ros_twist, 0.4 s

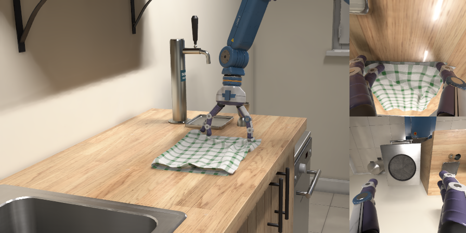R 532 -234 1334, 0 0 -100, 0 100 0, 126, tips 0 -75 146, 12 74 147, -12 74 147. L 536 306 928, 2 22 -97, -100 0 -2, 126, tips 0 70 145, 12 -89 139, -12 -58 146. Camera 76 1709 1340, 40 -88 -23, -91 -41 -4

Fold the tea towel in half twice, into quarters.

right_twist: {linear: {x: 0.000, y: 0.000, z: 0.000}, angular: {x: 0.00, y: 0.00, z: 0.00}}
right_gripper: {position: 0.126}
right_thumb: {thumb_x: 0.000, thumb_y: 0.000, thumb_z: 0.000}
right_index: {index_x: 0.000, index_y: 0.000, index_z: 0.000}
right_middle: {middle_x: 0.000, middle_y: 0.000, middle_z: 0.000}
left_twist: {linear: {x: 0.007, y: -0.012, z: 0.021}, angular: {x: 0.01, y: -0.03, z: 0.00}}
left_gripper: {position: 0.126}
left_thumb: {thumb_x: 0.000, thumb_y: 0.000, thumb_z: 0.000}
left_index: {index_x: 0.000, index_y: 0.000, index_z: 0.000}
left_middle: {middle_x: 0.000, middle_y: 0.000, middle_z: 0.000}
